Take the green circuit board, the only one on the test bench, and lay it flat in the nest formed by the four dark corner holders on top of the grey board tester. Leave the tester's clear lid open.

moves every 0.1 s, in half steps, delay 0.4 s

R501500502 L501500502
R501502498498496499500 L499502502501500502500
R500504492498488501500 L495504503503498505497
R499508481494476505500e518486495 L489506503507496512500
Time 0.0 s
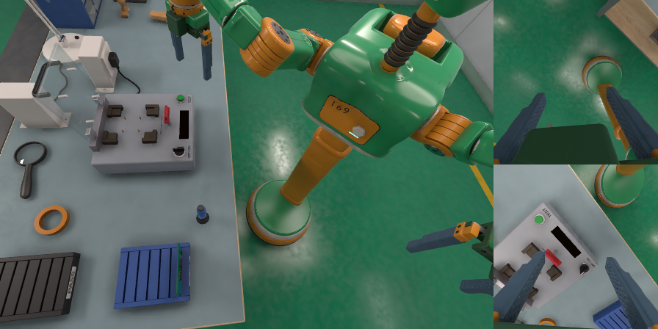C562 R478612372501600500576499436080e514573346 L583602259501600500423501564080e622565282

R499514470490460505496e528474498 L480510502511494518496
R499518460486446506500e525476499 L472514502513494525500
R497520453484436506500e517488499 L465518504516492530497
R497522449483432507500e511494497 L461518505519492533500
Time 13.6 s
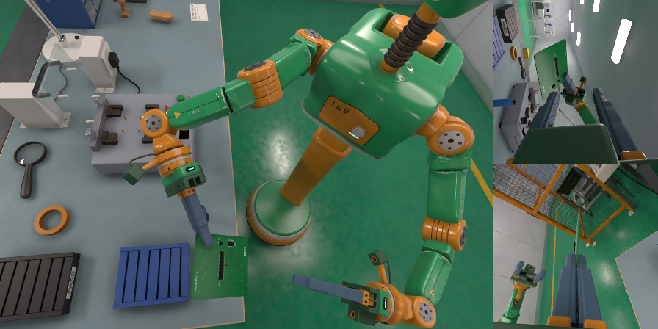C562 R493621271543534416449585508000e514587339 L532622257404484523513402484045e624633281

R518486503501502475500
R511492503501502484500
R508496502500500492500
R503498503
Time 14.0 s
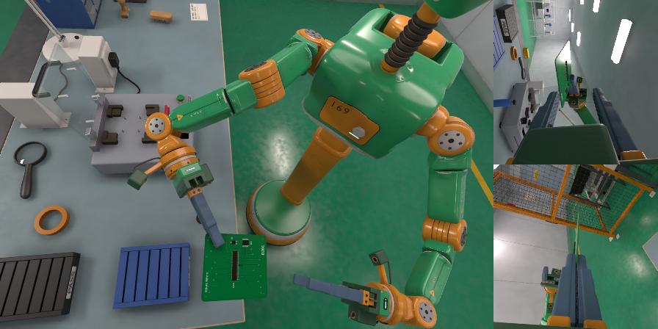C562 R498618271548525416471595512000e514586339 L532622257404484523513402484045e624633282

hold
R501498504500500500500
hold
L499500504500500500496
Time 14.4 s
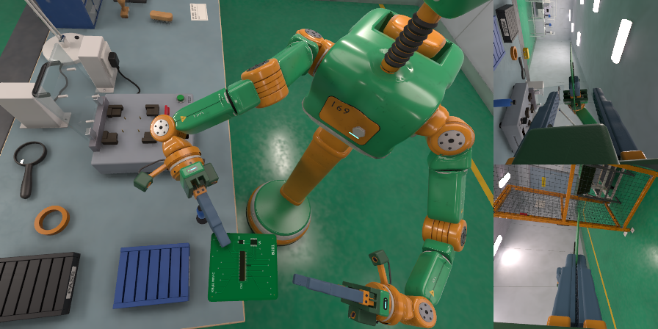C562 R501615270550519415487598514000e515586339 L532622257404484523513402484045e624633282

L490500505
L479498506498500501487
R501500504 L462498507496502501500e456506499
L451498510496502499490e442506499
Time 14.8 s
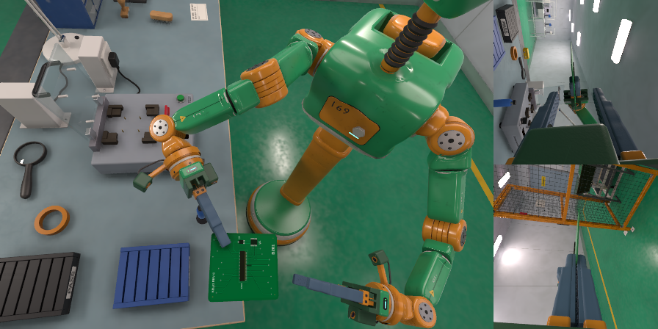C562 R501615270551519416487598514000e515586339 L532622257404484523513402484045e624633281

L448496512498502499500
L457494512498500499496
L469494512
L483496509
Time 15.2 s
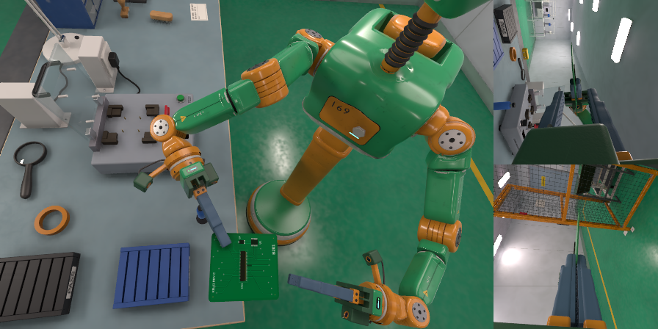C562 R501615270550519416487598514000e515586339 L528622257404483524514402486030e619633281

hold
L499498504
hold
L501500502500500500484
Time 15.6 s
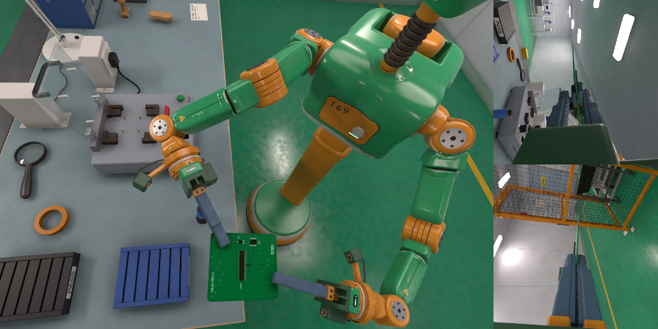C562 R500615270550519416487598514000e515585339 L518621259404484525513402487017e611633281

hold
hold
hold
hold
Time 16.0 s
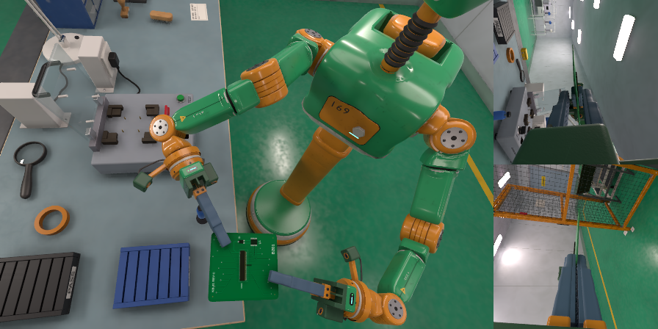C562 R501615270551519416487598514000e515585339 L517620259404484525513402487015e610633281

hold
R501498502500500500527
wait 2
R503500505
R499498510498500499509 L501498504
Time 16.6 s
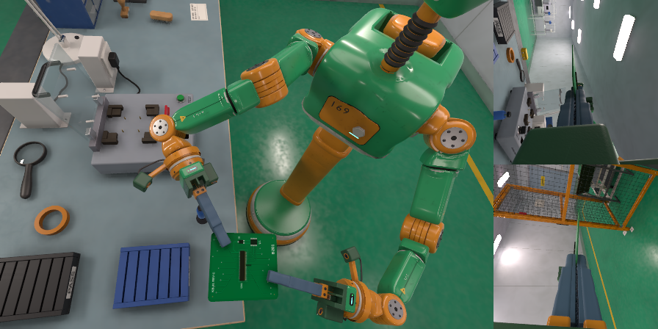C562 R501615270550519416487598514001e515585339 L517620259404484525513402487001e610633281

R494496519500502500500 L498498506
R480492532502506501503 L490496514502496501500
R463488545503512503500 L476496524506490500500
R450486554504518507500 L461494538510486501500
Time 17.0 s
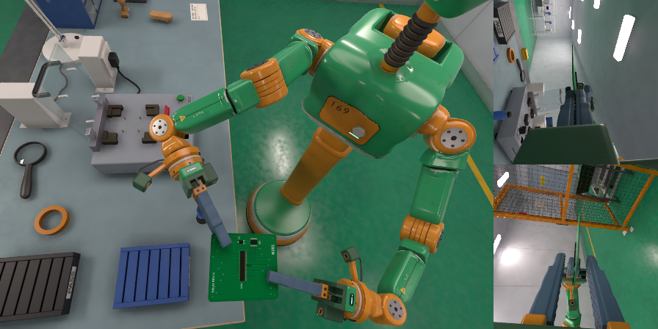C562 R501615270550519416487598515027e515585339 L517621259404484525513402487001e610633281

R444484554505524510500 L448492549512480502500
R440484553505528512500 L440490555514476502500
R439484551504530514500 L437488558516476501500
R437482548504530514500 L434486559516476503500
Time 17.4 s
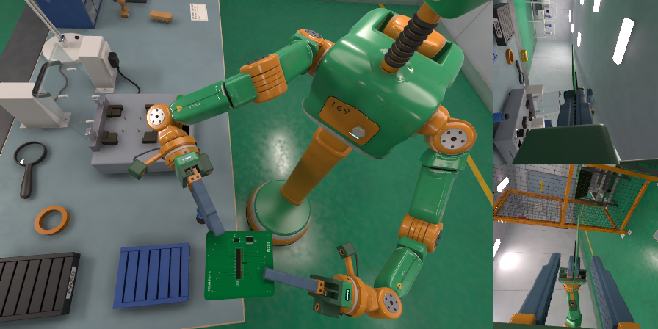C562 R496614276546520414487598516039e514583340 L514620261404484521513402485001e611635282

R438482546504530516500 L436482560515478505500e457450464
R437484548504530516500 L439482557515478505500e437446473
R437482550503530518500 L438490552515476500500e419466505
R434482551502528520500 L435492556515476498500
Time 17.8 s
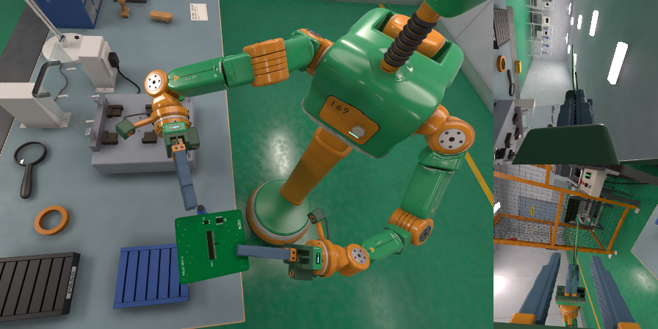C562 R483610286527526407482596522039e515577343 L502619271402481504517404478000e608638286

R437482550501528519500 L437492558515476498500
R445484544499524516500 L445492552513480500500
R461486532500518513500 L461492538508486500500
R480492517500510508500 L481496521504492499500
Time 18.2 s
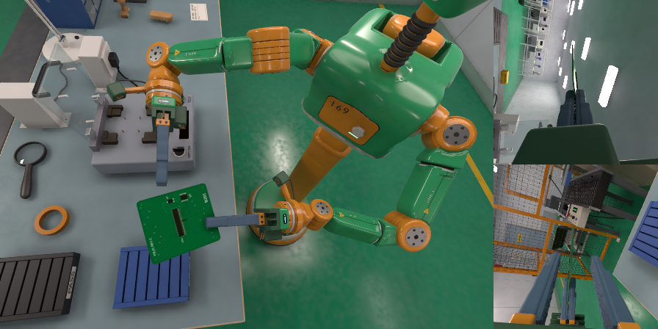C562 R469607295503530405477593528039e515572345 L488615282404479485525408471000e596630282

R496496505501506504500 L496498507
hold
hold
L504498501
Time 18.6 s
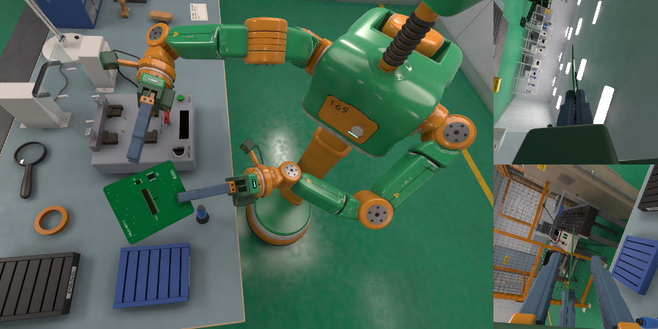C562 R457603304484529406471590532039e514571347 L475614292407480469530410467001e580629293

hold
hold
L504498499
R504498499
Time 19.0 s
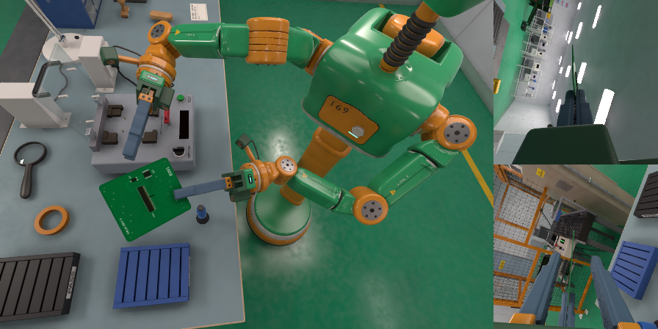C562 R456603305481529406470589533039e514571347 L475614293407481467530410467001e578629295

hold
L504498499
hold
R504500499500500500495
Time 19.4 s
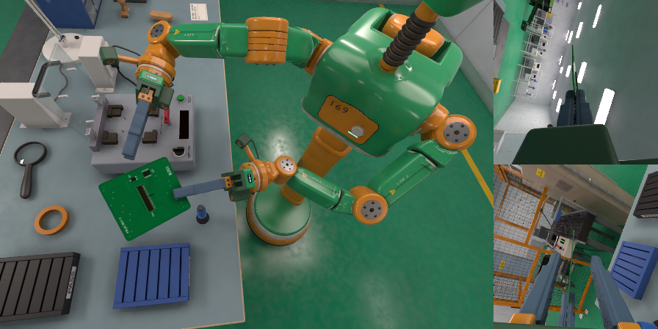C562 R456603305481529406470589533039e514571347 L474614293407481467530410467001e578629295

R503500489
R503502476500500500487
R501504463502500501500
R499508454501500502494
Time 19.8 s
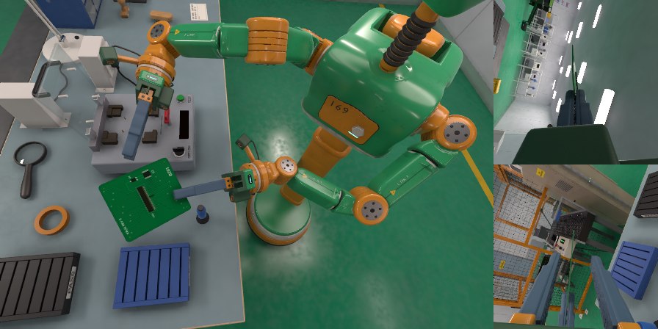C562 R456603305481529406470589533038e514571347 L474614293407481467530410467001e578629295

R499508460
R500506473
R502504488
hold
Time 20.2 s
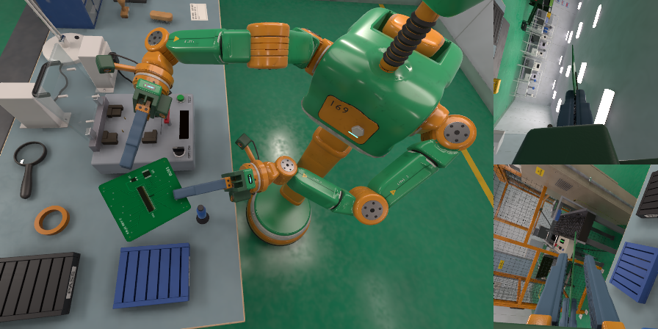C562 R456604299482530406470589534016e515572346 L474613293407481467530410467001e578629295

R504498501
R504498501500500500484
hold
hold
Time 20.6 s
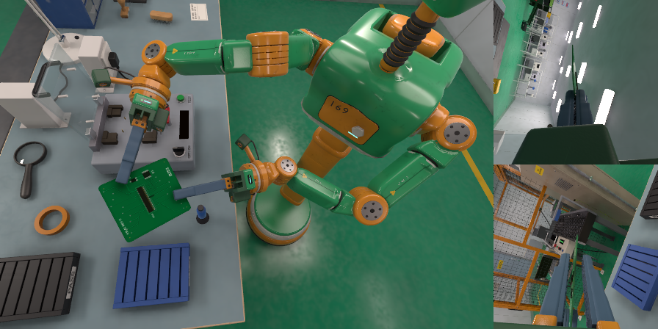C562 R455605293482529406469589534016e515574344 L474614293407481467530410467001e578629295

hold
hold
hold
hold
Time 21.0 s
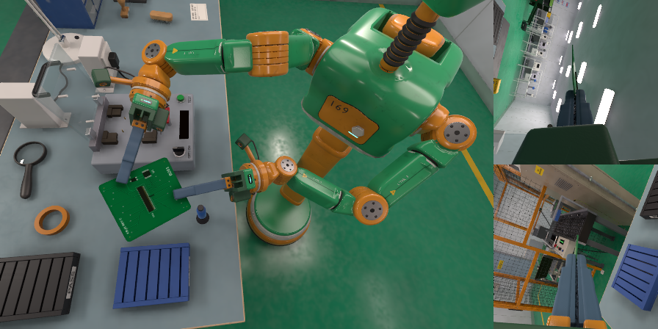C562 R455605294482529406470589534001e515574344 L474614293407481467530410467001e578629295

hold
R506498500
hold
hold
hold
L504498501500500500523
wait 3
L511500503500500500506
L527502508e512502487
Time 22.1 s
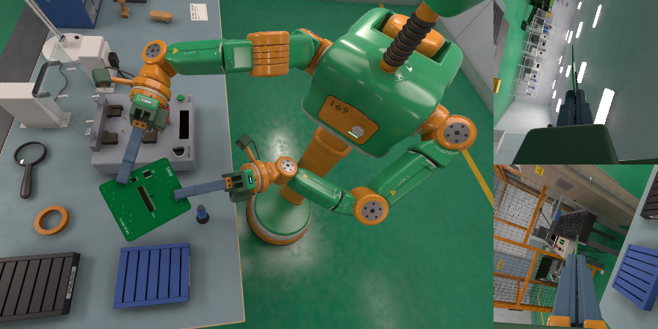C562 R455605293482529406470589534000e515574344 L475613293407481468530410467009e578629295

R502500507 L548508514500500500508e523506478
R500506521500504500500 L567512520e537514476
R493514544501508498500 L572512524499500502500e538516478
R482522572501512498500 L559510520
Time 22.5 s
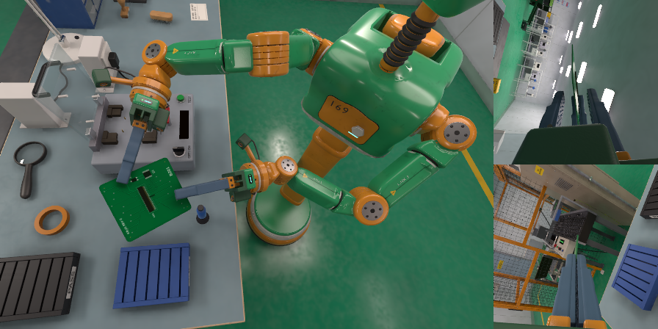C562 R455605293482530406470589534000e515574344 L475613293407481468530410467030e578629295

R474528592499514498500 L538506513
R471532602499516498500 L517502507
R470534606501516496500 L506500502500498500506
R470534606501516496500
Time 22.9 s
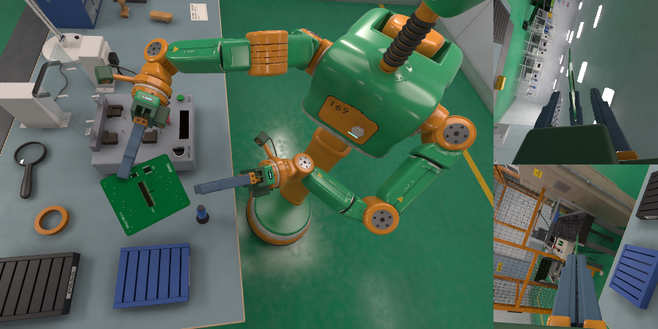C562 R454607298479530407471589535000e515574345 L487616297407482468529410467038e586631290

R472534606501516496500 L504498499500500500497
R472534608501518498500
R472534608501518498500
R472534606499518498500
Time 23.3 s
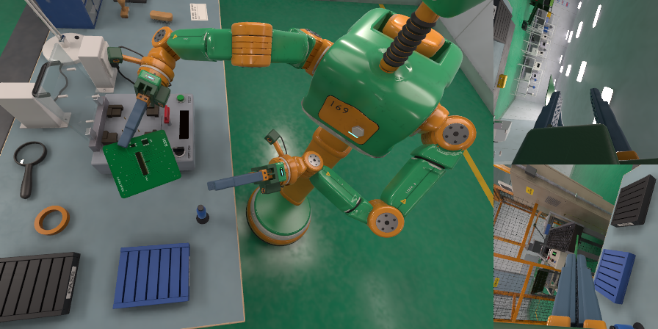C562 R448612315471529409476590536000e507575351 L491617299407481468530410467038e588633289

R472534608499518496500e469516576
R472532608501518496500e475514582
R471532604501518498500
R472534598501518498500
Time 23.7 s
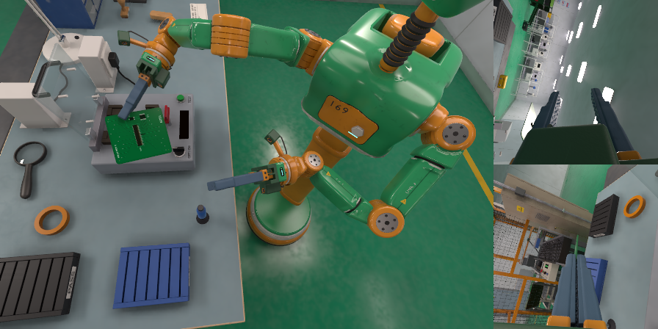C562 R440620340460529413483591539000e498580362 L491617299407482468529410467040e588633289

R474536580501516498500
R474538551501512498500
R476542524501510498500
R476542510
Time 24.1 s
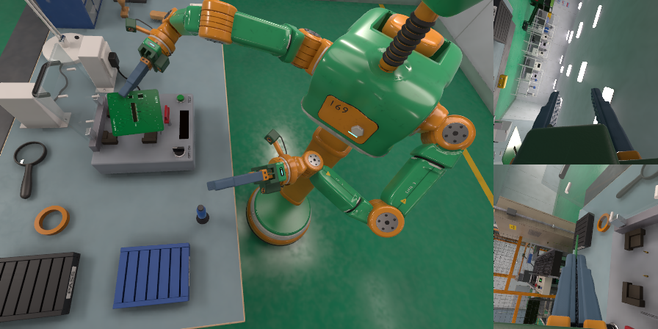C562 R433627362451530418490591540000e492584378 L491617299407482468529410467040e589633289

R479542502502506501500
R479540502502506501500e498542508
R483534501500506500500
R489524501 L504500501
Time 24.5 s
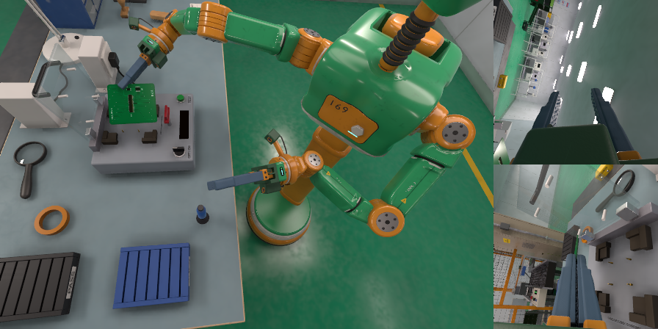C562 R427635373445530422494592540000e490592387 L491617299407482468529410467040e589633288

R496514501
hold
hold
hold
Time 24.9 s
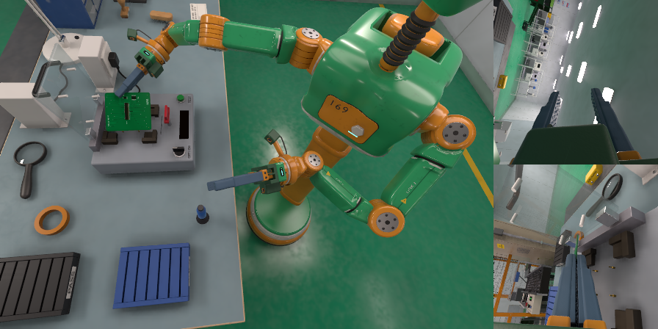C562 R422644373443531424496592540000e490600390 L491617299407482467529410467040e589632289

hold
hold
R505498497 L504500499
hold
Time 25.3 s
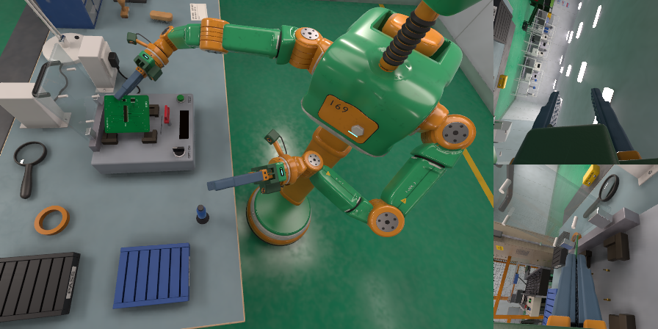C562 R421646374442531424496592540000e490602391 L491617299407482467529410467040e589633289

hold
hold
R505504497
R506512495500502500500
R505512497
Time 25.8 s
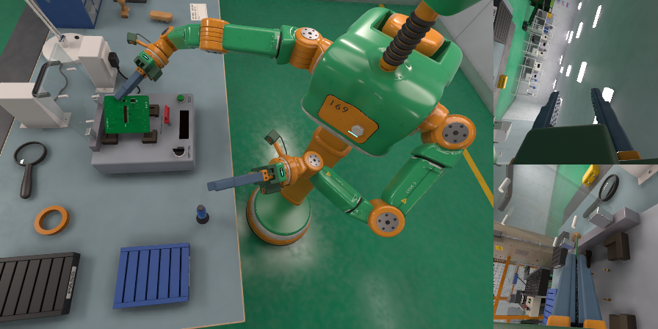C562 R421646373442531424496591540000e490602391 L491617299407482467529410467040e589633289

R505508497
R504508499
R505508497
R504506499
R504506499
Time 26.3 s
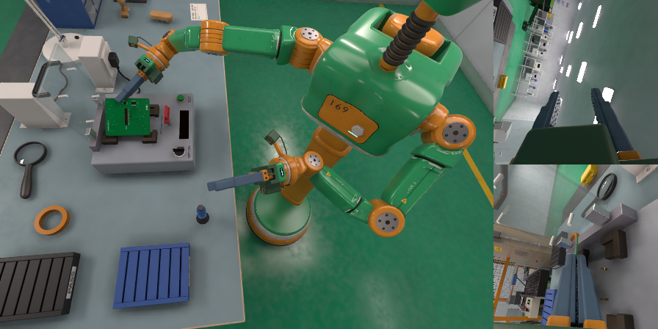C562 R421648373442531425497592540000e490603390 L491617299407482467529410467040e589633289

hold
hold
hold
R504498499500500500520
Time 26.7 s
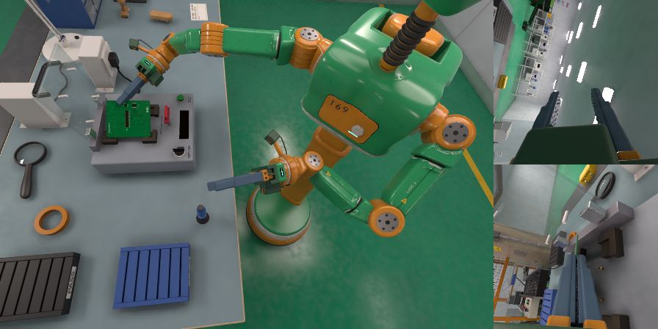C562 R421650372442531425497592540000e490605391 L491617299407482467529410467040e589633289

hold
hold
hold
R506502502508500500500
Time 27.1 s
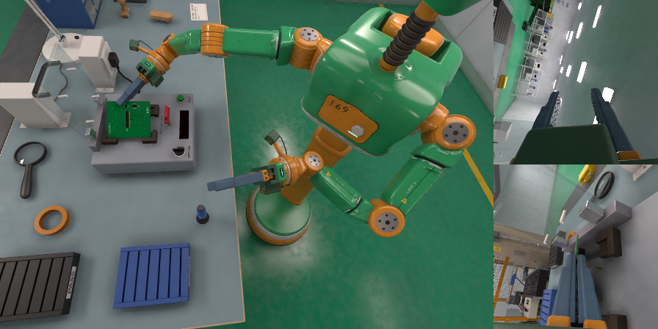C562 R421651372442531425497592540001e491605391 L491617299407482467529410467040e589633289

R505510506521498500500
R503512509527498502500
R503514511527500502500
R503514509525500501500
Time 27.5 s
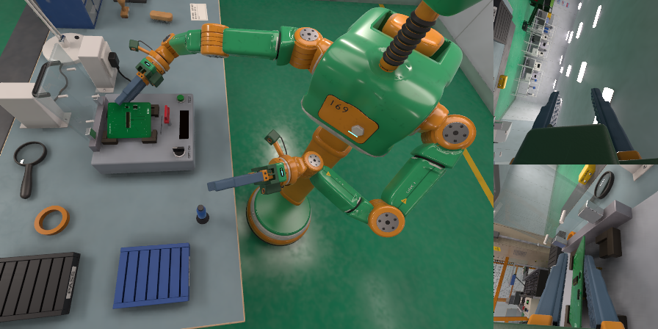C562 R421651372442531425497591541020e491605391 L491617299407482467529410467040e589633289

R504512507523500501500
R504510507518500501500
R504508507514500502500
R504508507
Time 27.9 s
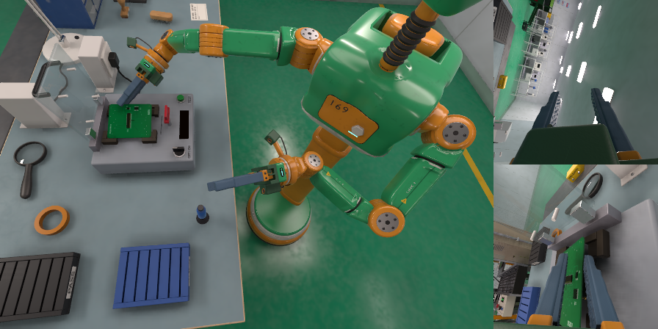C562 R421654374442544431495582556020e490603388 L491617299407482467530410467040e589633289

R504506507
R503504511
R502500513
R506496514502502501500
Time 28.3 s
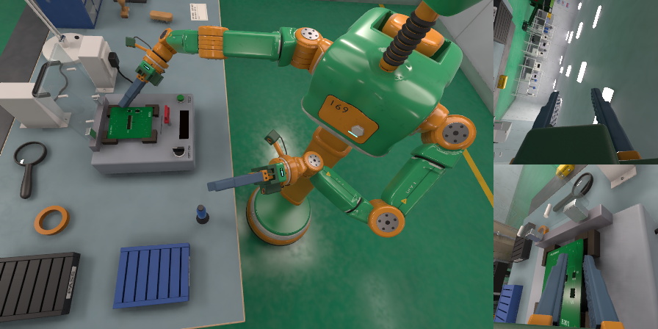C562 R421656376441551437494575566020e490601384 L491617299407482467529410467040e589633289

R509490511
R515482513500500500505
R521472519
R527460527500500500504
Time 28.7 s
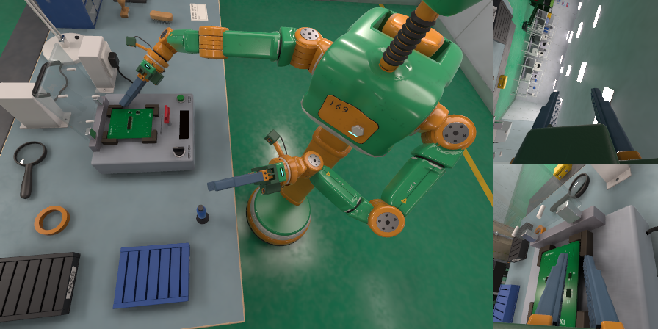C562 R421658378441551437494575566020e490603386 L491617299407482467529410467040e589633289

R529448534
R529442536500498500508e502478509
R526442537
R522450532
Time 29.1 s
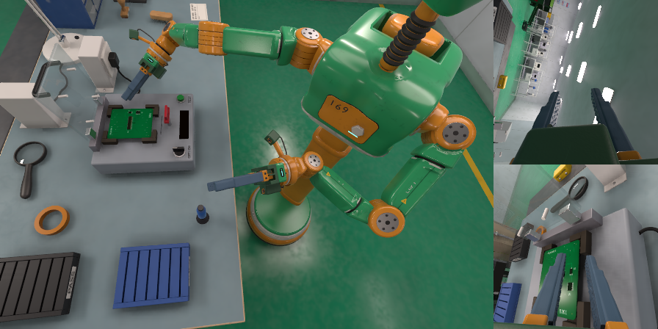C562 R423653382441552438495574567029e490600386 L491617299407481467530410467040e589633289

R515464521498500501500
R509480511
hold
R504496501499500502506
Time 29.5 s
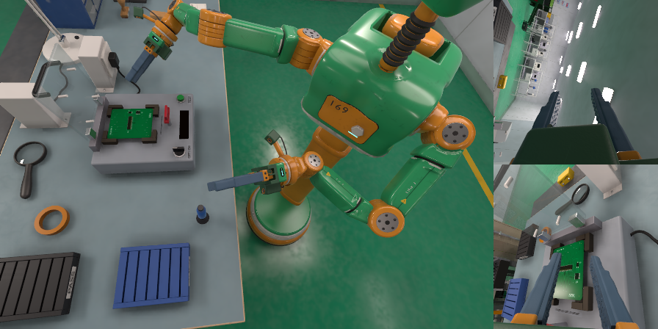C562 R428643389441552438495574567037e490594387 L491617299407481467530410467040e589633288

hold
R504498499500500500500
R504498499500500500497
hold
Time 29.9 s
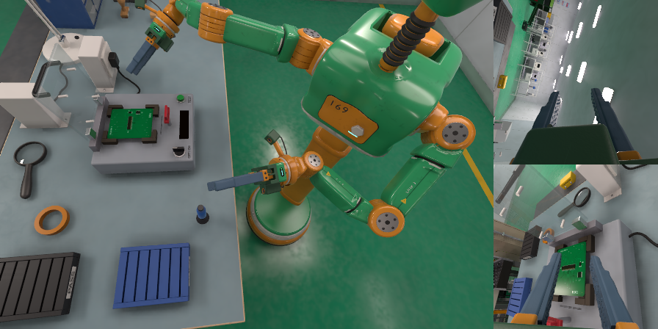C562 R429638392441552438495574567037e491592389 L491617299407481467530410467040e589633288

hold
hold
hold
hold
